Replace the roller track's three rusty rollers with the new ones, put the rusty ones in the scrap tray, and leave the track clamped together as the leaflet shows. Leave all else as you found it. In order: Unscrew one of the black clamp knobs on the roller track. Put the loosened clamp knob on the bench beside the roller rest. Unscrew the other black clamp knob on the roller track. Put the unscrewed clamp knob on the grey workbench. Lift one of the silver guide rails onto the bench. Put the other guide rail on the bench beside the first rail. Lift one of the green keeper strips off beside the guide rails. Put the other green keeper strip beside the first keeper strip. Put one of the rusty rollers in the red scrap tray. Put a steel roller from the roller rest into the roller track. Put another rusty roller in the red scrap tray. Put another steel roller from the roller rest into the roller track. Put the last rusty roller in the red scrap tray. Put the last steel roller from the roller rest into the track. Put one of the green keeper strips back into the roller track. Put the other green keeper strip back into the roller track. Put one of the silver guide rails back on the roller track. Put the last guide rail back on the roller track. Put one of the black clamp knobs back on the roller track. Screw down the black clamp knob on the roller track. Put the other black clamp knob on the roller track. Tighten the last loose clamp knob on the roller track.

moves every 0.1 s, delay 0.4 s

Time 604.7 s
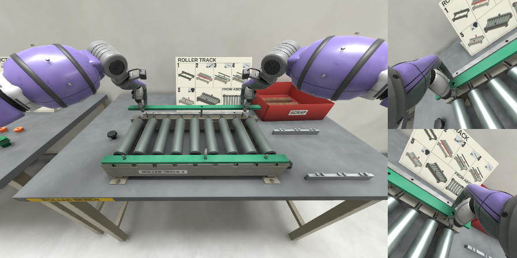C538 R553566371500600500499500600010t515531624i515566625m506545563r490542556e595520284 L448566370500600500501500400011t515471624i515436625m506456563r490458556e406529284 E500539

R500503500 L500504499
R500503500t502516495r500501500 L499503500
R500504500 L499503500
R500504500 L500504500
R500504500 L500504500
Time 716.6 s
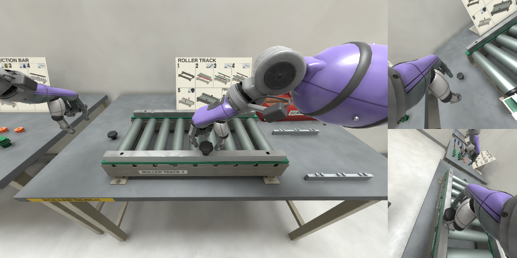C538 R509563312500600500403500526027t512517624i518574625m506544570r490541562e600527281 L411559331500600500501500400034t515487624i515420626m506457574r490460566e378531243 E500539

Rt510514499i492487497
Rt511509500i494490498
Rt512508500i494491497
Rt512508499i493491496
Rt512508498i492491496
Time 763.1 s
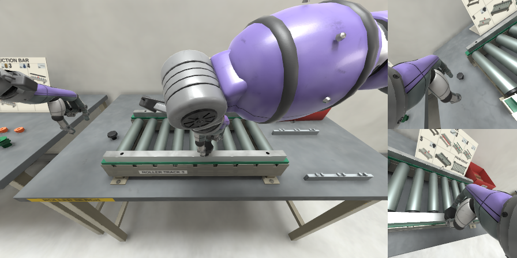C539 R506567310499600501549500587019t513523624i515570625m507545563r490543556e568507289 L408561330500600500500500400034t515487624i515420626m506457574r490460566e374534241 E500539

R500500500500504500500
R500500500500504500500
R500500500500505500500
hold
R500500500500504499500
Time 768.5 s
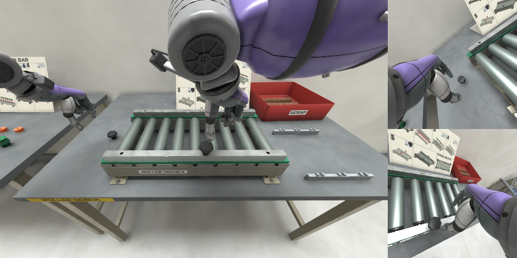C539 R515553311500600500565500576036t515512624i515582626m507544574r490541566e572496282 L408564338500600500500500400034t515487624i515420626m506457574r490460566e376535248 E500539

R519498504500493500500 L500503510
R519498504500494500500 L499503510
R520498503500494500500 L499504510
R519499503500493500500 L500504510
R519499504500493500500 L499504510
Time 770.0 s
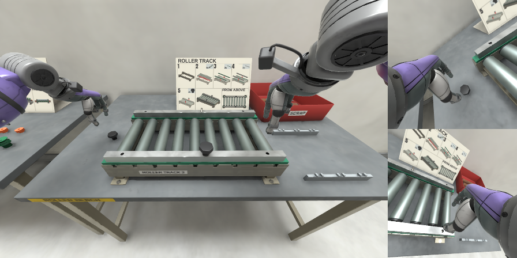C538 R546545320500600500530500595036t515512624i515582626m507544574r490541566e607507263 L406567356500600500500500400034t515487624i515420626m506457574r490460566e381534263 E500539

R524502500500495500500 L500511503
R524501501500495500500 L500510502
R524500501500495500500 L500510501
R524501500500495500500 L500511501
R524501500500495500500 L500510500
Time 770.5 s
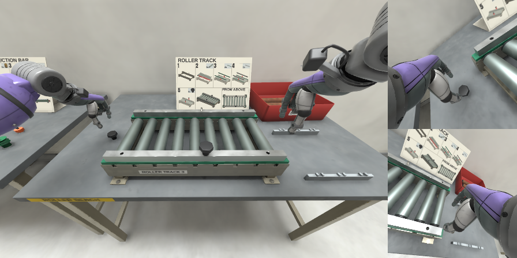C538 R563548320500600500519500598036t515512624i515582626m507544574r490541566e619516254 L410575358500600500501500400034t515487624i515420626m506457574r490460566e387538263 E500539

R524502500500495500500 L500510500
R523502500500495500500 L500510500
R521501500500495500500 L500510500
R518501501500496500500 L500508501
R515501500500497500500 L500507501
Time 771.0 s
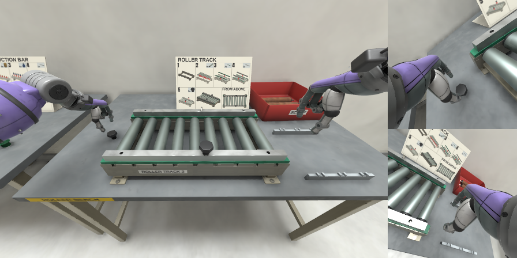C538 R576548321500600500509500600036t515512624i515582626m507544574r490541566e624521243 L410580358500600500501500400034t515487624i515420626m506457574r490460566e387539263 E500539

R512501500500498500500 L500505500
R509501500 L500504499
R505500500500499500500
R502500500 L500501500
hold
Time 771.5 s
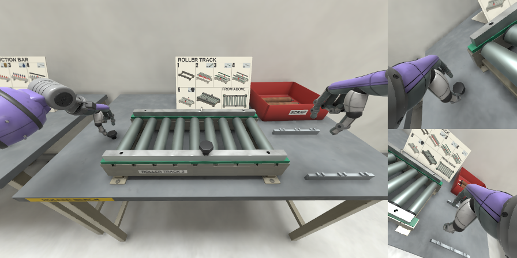C539 R584551317500600500502500600036t515512624i515582626m507544574r490541566e622528233 L407587357500600500500500400034t515487624i515420626m506457574r490460566e384543261 E500539

hold
hold
hold
L500501500
L500503500
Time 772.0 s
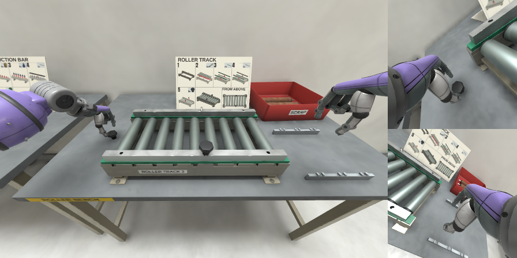C538 R590549321500600500499500600036t515512624i515582626m507544574r490541566e626526235 L410586358500600500501500400034t515487624i515420626m506457574r490460566e387541262 E500539

L499504500
L499504500
L500504500
L500505500
L500505500
L500505500
L500505500
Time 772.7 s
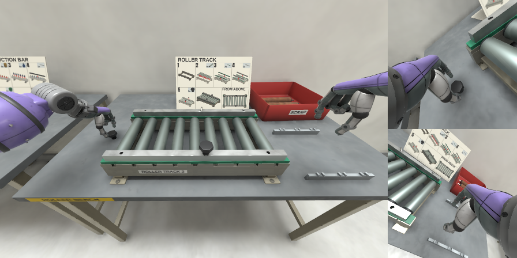C538 R590549321500600500499500600036t515512624i515582626m507544574r490541566e626526235 L410588358500600500501500400034t515487624i515420626m506457574r490460566e387541262 E500539

L500505500
L500504500
L500504501
L500504501
L500502500
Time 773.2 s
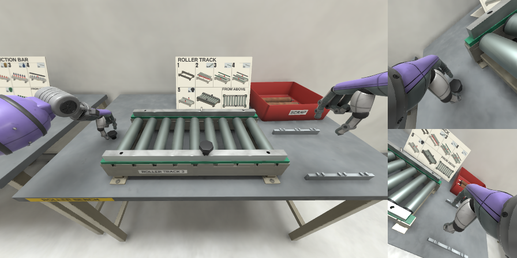C538 R590549321500600500499500600036t515512624i515582626m507544574r490541566e626526235 L410590358500600500501500400034t515487624i515420626m506457574r490460566e387542262 E500539

hold
hold
Lt500495500i500505500
hold
Lt500495500i500505500
Lt500496500i500506500
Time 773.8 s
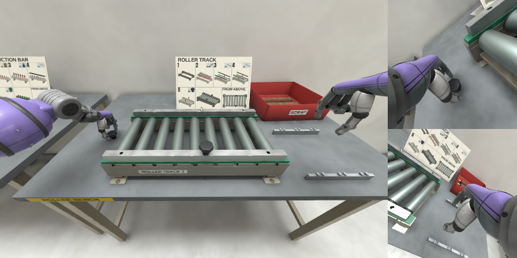C538 R590549321500600500499500600036t515512624i515582626m507544574r490541566e626526235 L410592358500600500501500400034t515487624i515420626m506457574r490460566e387543262 E500539

Lt500496500i500506500
Li500506500
Lt500496500
Lt500495499i500507498
Lt500488498i501513497m500500497r500499498
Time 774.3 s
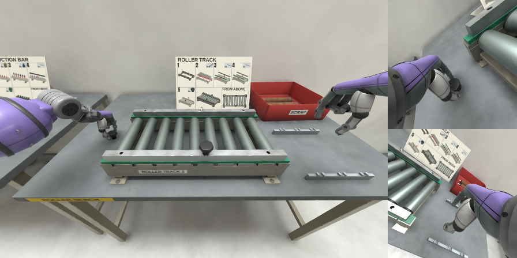C538 R590549321500600500499500600036t515512624i515582626m507544574r490541566e626526235 L410592358500600500501500400024t515481624i515427626m506457574r490460566e387543262 E500539

Lt501483496i502518495r500500497
Lm500500497
Lt501481496i502517496m500500497r500500497
Lm500500497r500500497
Lm500500497
Lt502482496i503518495m500500497r500499497
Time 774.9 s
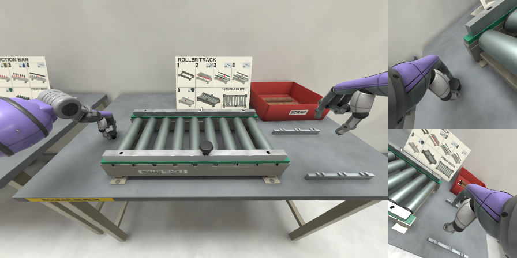C538 R590549321500600500499500600036t515512624i515582626m507544574r490541566e626526235 L410592358500600500501500400021t515479624i515431625m506456572r490459564e387543262 E500539

hold
Lm500500497r500499497
hold
Lm500500497r500499498
L500499500
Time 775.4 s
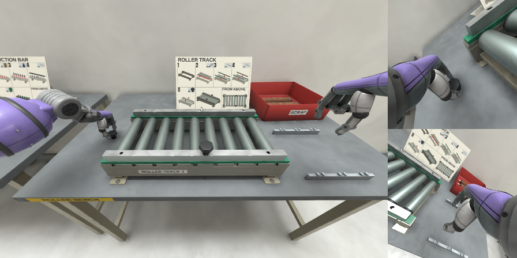C538 R590549321500600500499500600036t515512624i515582626m507544574r490541566e626526235 L410592358500600500501500400020t515479624i515430626m506456568r490460560e387543262 E500539

L500496500
L500491500m500499499r500499499
L500487500
L500482500
L499477500
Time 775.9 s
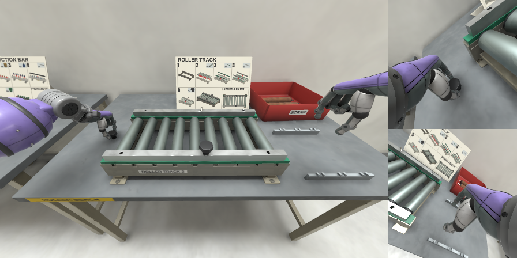C538 R590549321500600500499500600036t515512624i515582626m507544574r490541566e626526235 L410592358500600500501500400020t515479624i515430625m506456563r490458556e387543262 E500539

L499472500
L500467500e501486503
L501465501
L502464501
L507468501500499500500
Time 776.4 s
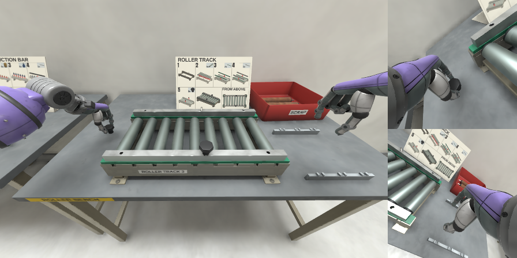C538 R590549321500600500499500600036t515512624i515582626m507544574r490541566e626526235 L409582358500600500501500400021t515479624i515431625m506455563r490457556e387541263 E500539

L515471503500498500500
L523477505500497500500
L527481506500496500500
L529483506500495500500
L530485506500495501500e514490517
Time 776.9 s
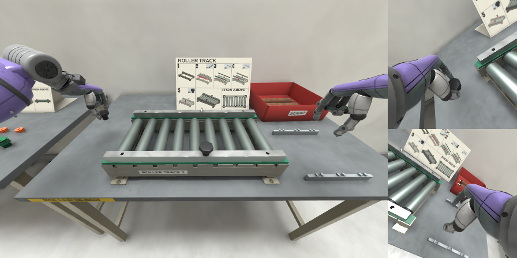C538 R586547320500600500500500600036t515512624i515582626m507544574r490541566e621523234 L408562360501600500501500400021t515479624i515431625m506455563r490457556e384532266 E500539

Re500501500 L530488505500495501500
L531491504500495500500
L531495503500495500500
L530500503499494500500
L530499504500493500500
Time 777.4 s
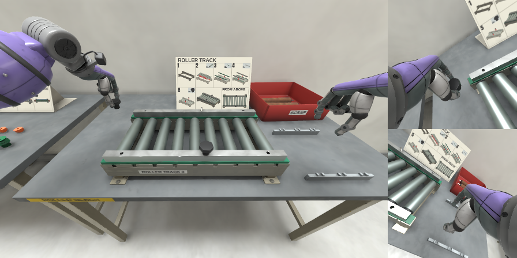C538 R590550321500600500499500600036t515512624i515582626m507544574r490541566e626526235 L427554362500600500511500401021t515479624i515431625m506455563r490457556e395530274 E500539

L530500504500493500500
L530500503500494500500
L530500503500493500500
L529500503500493500500
L531500503500494500500
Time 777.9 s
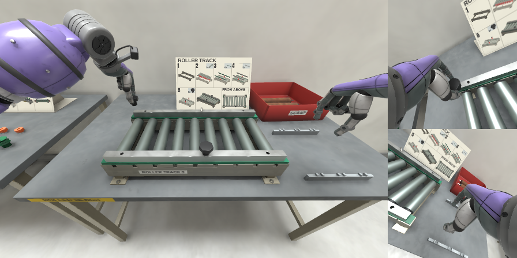C538 R590550321500600500499500600036t515512624i515582626m507544574r490541566e626526235 L444553364500600500522500403021t515479624i515431625m506455563r490457556e404528282 E500539

L530500503500494500500
L530500504501493500500
L530500504501493500500
L529500503500494500500e528493510
L529500503500494500500
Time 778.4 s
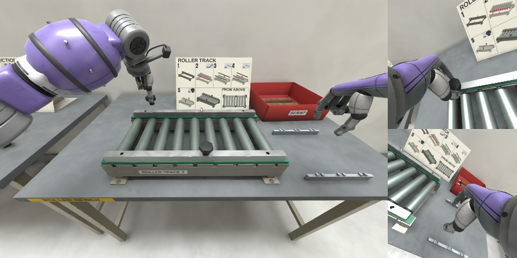C538 R590550321500600500499500600036t515512624i515582626m507544574r490541566e626526235 L460553366500600500534500406021t515479624i515431625m506455563r490457556e416527290 E500539

R500500500 L531499503500493500500
L531500503500493500500
L530500503500494500500
L530500503500494500500
L531500502501493500500
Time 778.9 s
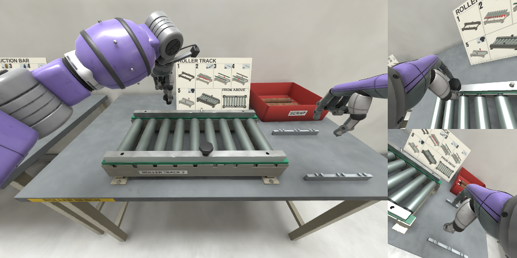C538 R586547320500600500500500600036t515512624i515582626m507544574r490541566e621523234 L473550368500600500545500411021t515479624i515431625m506455563r490457556e427522297 E500539

L531500502501493501500
L531500503500494501500e542491497
L527500503500494500500
L524501503501495499500e537490492
Re500500500 L519505502501496500500
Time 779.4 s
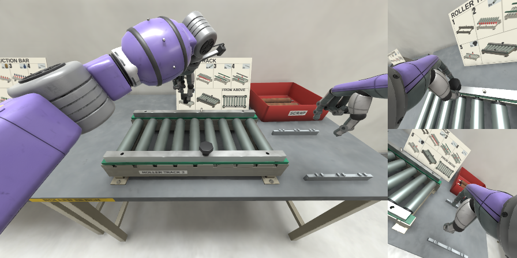C538 R586547320500600500500500600036t515512624i515582626m507544574r490541566e621523234 L490550370500600500556500417021t515479624i515431625m506455563r490457556e447520299 E500539

L513510501e520498495
Re500504501 L506513501500499500500
L503507501t503482496i502517496e503500499
Re500504501 L500508500
Le500498500
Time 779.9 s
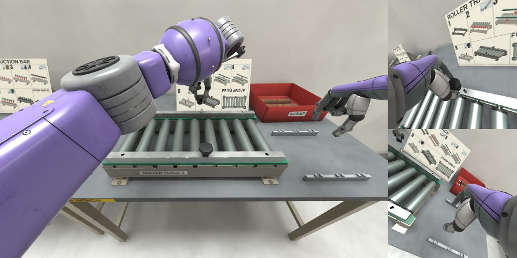C538 R586549320500600500500500600036t515512624i515582626m507544574r490541566e621523234 L503554371500600500564500423021t515479624i515431625m506455563r490457556e467517297 E500539

hold
hold
hold
hold
hold
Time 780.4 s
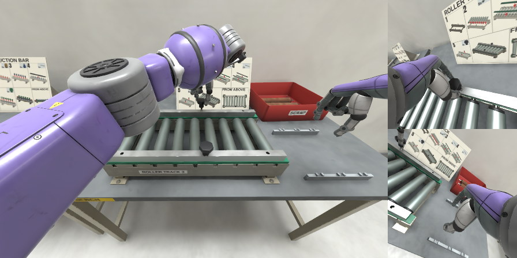C538 R590550321500600500499500600036t515512624i515582626m507544574r490541566e626526235 L508558372500600500565500424021t516479624i515431626m506455563r490457556e474521296 E500539

hold
L500501499
L500502499
L500502500
L500502500
L501502499
L500502500
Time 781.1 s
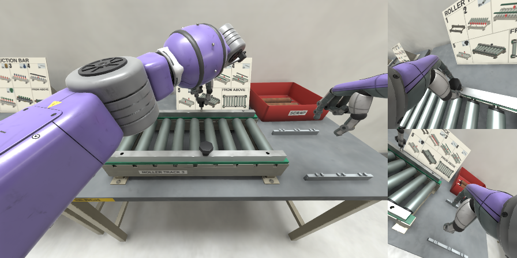C539 R587553318500600500500500600036t515512624i515582626m507544574r490541566e622528231 L505561369500600500564500423021t516479624i515431626m506455563r490457556e470523294 E500539

L500502500
L500502500
L500502500t500482496i502517495
L500502500
L500502500
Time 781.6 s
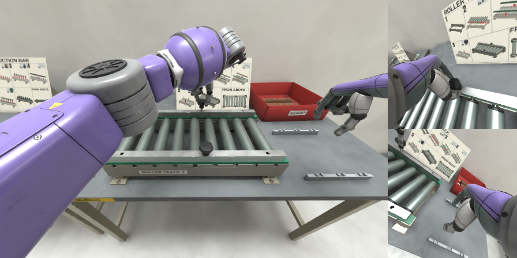C538 R590550321500600500499500600036t515512624i515582626m507544574r490541566e626526235 L508560371500600500565500424021t516479624i515431626m506455563r490457556e473521296 E500539

L500502500
L500502500
L500502500
L500503500
L500503500
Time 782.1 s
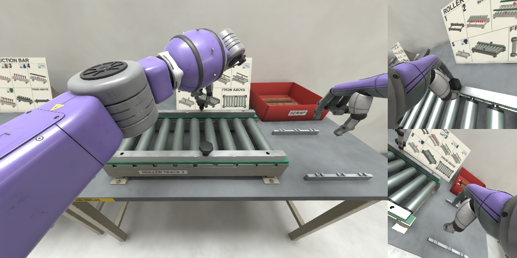C538 R590550321500600500499500600036t515512624i515582626m507544574r490541566e626526235 L508561371500600500565500424021t515479624i515431625m506455563r490457556e473522296 E500539

L500502500
L500502500
L499502500
L500500500
hold
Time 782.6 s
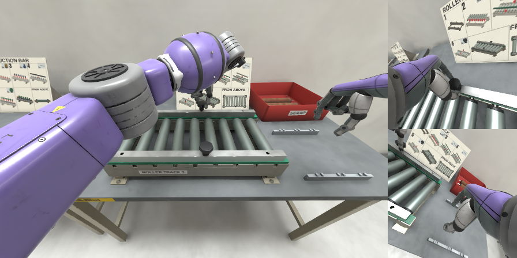C538 R590550321500600500499500600036t515512624i515582626m507544574r490541566e626526235 L508562371500600500565500424021t515479624i515431625m506455563r490457556e473523297 E500539

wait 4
Lt501487497i502513497
L499500500t500495499i500505499m500500501r500500501
Lt500504500i500496500m500500502r500501502
Lt500504500i499495500m500500503r500501503
Lt501503500m500500503
Li499498500r500500502
Lt502501500m500500502
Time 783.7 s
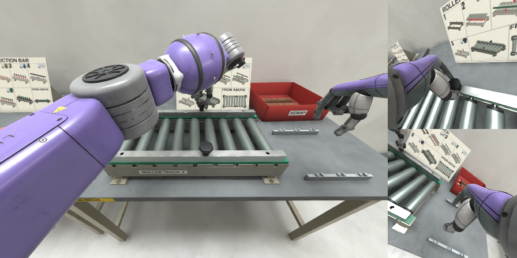C539 R587553318500600500500500600036t515512624i515582626m507544574r490541566e622528231 L505565369500600500564500423022t516479624i516430626m506455563r490457556e469526294 E500539

Lt501499500i499502500r500500502
Lt501494499i500507499m500500502
Lt500487498i501513498
Lt500484498i502516498
Lt497486498
Lt496486498i503514497m500500501
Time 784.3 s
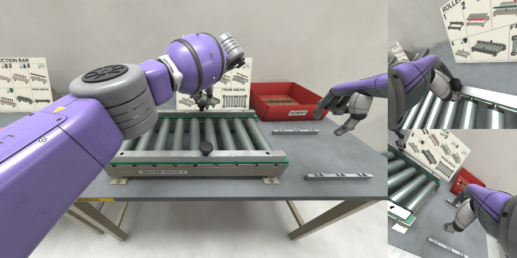C538 R590550321500600500499500600036t515512624i515582626m507544574r490541566e626526235 L508563371500600500565500424027t518483624i514427625m506456567r490458560e472523297 E500539

L500500500t495486497i505514496r500500501
Lt494485497i506515496
Lt494483497i506515496
Lt494482498i505516496
Lt495481498i504517496
Lt497481498i502517496
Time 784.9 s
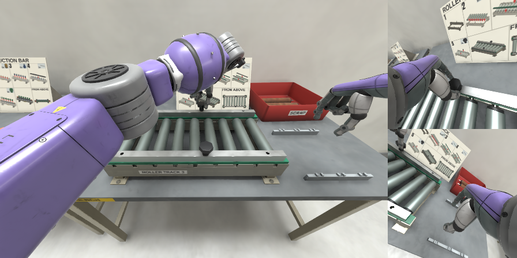C539 R587553318500600500500500600036t515512624i515582626m507544574r490541566e622528231 L505565369500600501564500423021t515479624i516431626m506456569r490458561e469526294 E500539

Lt500482498i499517496
Lt496498500i503503500
Lt495502500i504499500
Lt496503500i502498500
Lt502506500i497495500m500500501
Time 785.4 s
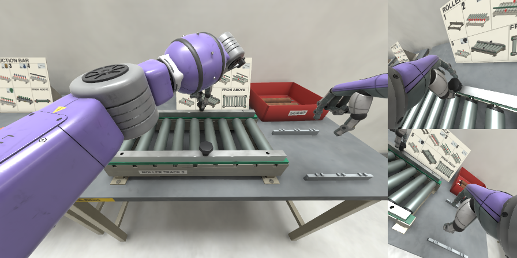C539 R587553318500600500500500600036t515512624i515582626m507544574r490541566e622528231 L506565369500600500564500423014t502474624i530434626m506456569r490458561e469526294 E500539

Lt512508500i489492500
Lt519508500i482492500
Lt518506500i483495500
Lt511498499i490502499
Lt505490498i498510498
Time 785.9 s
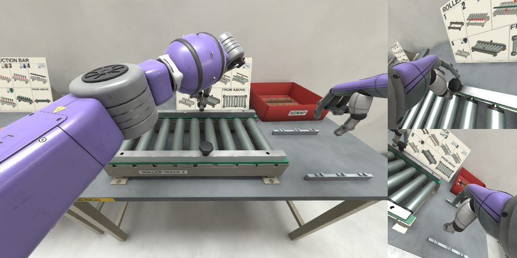C538 R590550321500600500499500600036t515512624i515582626m507544574r490541566e626526235 L508562371500600500565500424016t496475624i534434626m506456569r490458561e473523297 E500539

Lt501484497i501516497
Lt497485498i502515498
Li502514497
Lt496486498i504514497
Lt495485497i505514496
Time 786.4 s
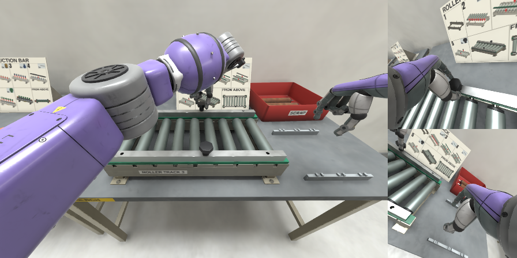C538 R590550321500600500499500600036t515512624i515582626m507544574r490541566e626526235 L508563371500600500565500424023t517480624i515429625m506456570r490458561e472523297 E500539

Lt494484497i506515496
Lt494483497i505516496
Lt495482498i504516496
Lt497481498i503517496
Lt499481498i501517496
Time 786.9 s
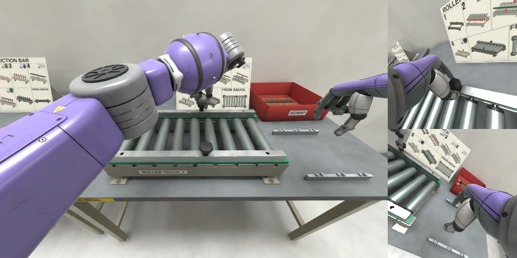C539 R587553318500600500500500600036t515512624i515582626m507544574r490541566e622528231 L505565369500600500564500423021t513479624i518431626m506456570r490458561e469526294 E500539

Lt495496500i504504500
Lt495500500i503500500
Lt495503500i503498500
Lt500505500i500496500
Lt508508500i492493500
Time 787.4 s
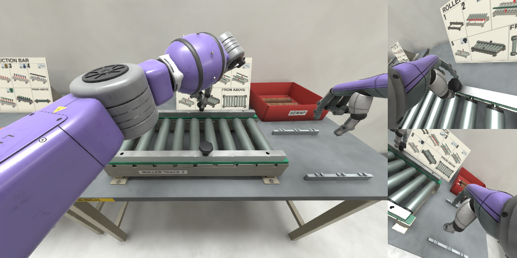C539 R587553318500600500500500600036t515512624i515582626m507544574r490541566e622528231 L506565369500600500564500423013t501473624i531435626m506456570r490458561e469526294 E500539

Lt517508500i484492500
L500500500t520507500i482494500
Lt514501500i487499500
Lt507493499i495507499
Lt502486498i500514498
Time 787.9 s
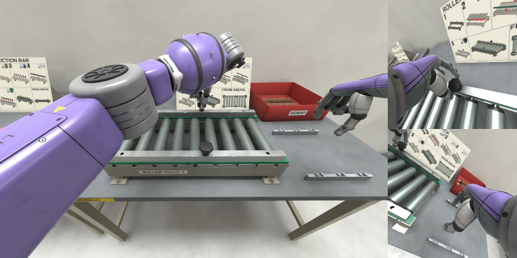C538 R590550321500600500499500600036t515512624i515582626m507544574r490541566e626526235 L508563371500600500565500424018t498477625i532432626m506456570r490458561e472523297 E500539

Lt501484497i502516497
Lt497486497
Lt496486497i503514496
Lt495485497i505514496
Lt494484497i506515496
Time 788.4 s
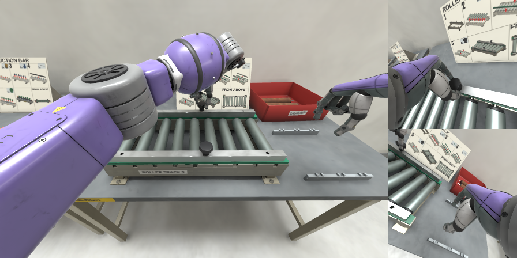C538 R590550321500600500499500600036t515512624i515582626m507544574r490541566e626526235 L508563371500600500565500424022t517480624i515430626m506456570r490458561e472523297 E500539

Lt494483497i506515496
Lt495482498i505516496
Lt496481498i503517496
Lt498481498i501517496
hold
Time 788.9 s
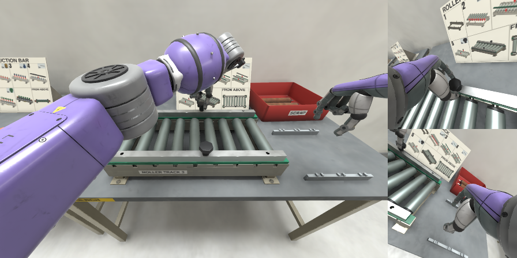C539 R587553318500600500500500600036t515512624i515582626m507544574r490541566e622528231 L505565369500600500564500423020t510479624i520431626m506456570r490458561e469526294 E500539

Lt496499500i504502500
Lt495502500i504499500
Lt497504500i502497500
Lt504507500i496494500
Lt513509500i487492500
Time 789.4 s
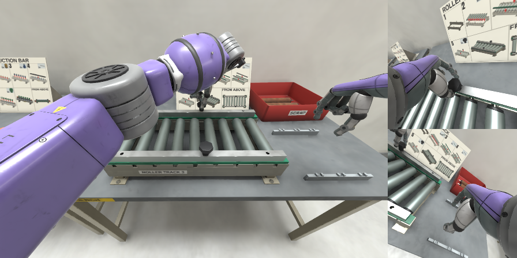C539 R587553318500600500500500600036t515512624i515582626m507544574r490541566e622528231 L506565369500600500564500423011t499472624i531436626m506456570r490458561e469526294 E500539

Lt520508500i482493500
Lt517503500i485497500
Lt510496499i492504499
Lt503488498i498512498
Lt501484497i501516497
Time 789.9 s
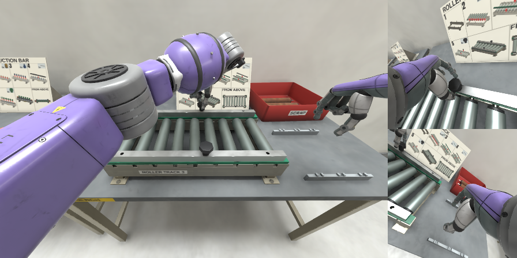C538 R590550321500600500499500600036t515512624i515582626m507544574r490541566e626526235 L508562371500600500565500424023t504480625i526428626m506456570r490458561e472523297 E500539

Lt497486498
Lt497486498i503514497
Lt496486498i504514497
Lt495485497i506514496
Lt494484497i506515496
Lt495482497i506516496
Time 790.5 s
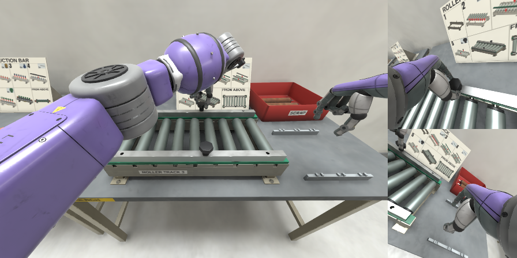C538 R590550321500600500499500600036t515512624i515582626m507544574r490541566e626526235 L508563371500600500565500424021t517479624i514431625m507456570r490458561e472523297 E500539

Lt496481498i504516496
Lt497481498i502517496
Lt500482498
Lt495497500i503503500
Lt495501500i504500500
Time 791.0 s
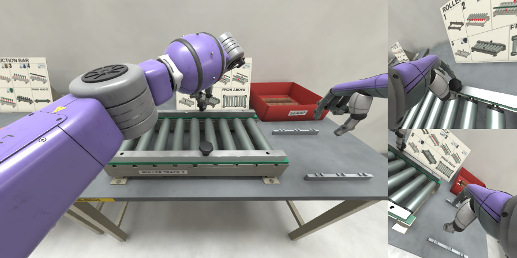C539 R587553318500600500500500600036t515512624i515582626m507544574r490541566e622528231 L505565369500600500564500423019t507478624i524432625m506456570r490458561e469526294 E500539

Lt496503500i504499500
Lt501505500i499496500
Lt510508500i491492500
Lt518508500i483492500
Lt519506500i482494500
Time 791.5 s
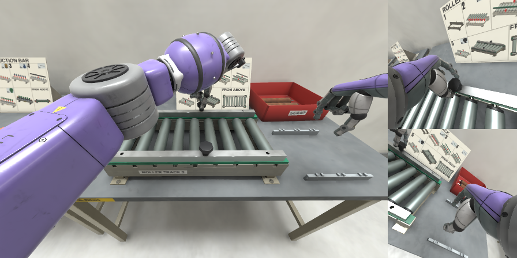C539 R587553318500600500500500600036t515512624i515582626m507544574r490541566e622528231 L505565369500600500564500423013t497473624i533435626m506456570r490458561e469526294 E500539

Lt513500500i489501500
Lt506492499i496509499
Lt502485498i501515498
Lt497485497i502515497
hold
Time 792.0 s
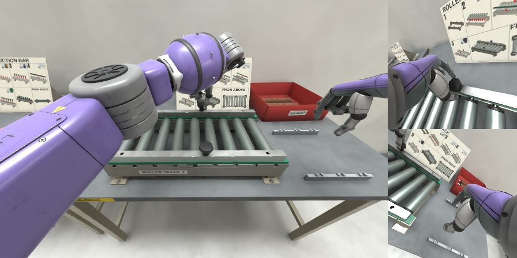C538 R590550321500600500499500600036t515512624i515582626m507544574r490541566e626526235 L508563371500600500565500424026t512482625i519426626m506456570r490458561e472523297 E500539

Lt496486497i503514496
Lt495485497i504514496
Lt494484497i505515496
Lt494483497i506516496
Lt495482498i506516496
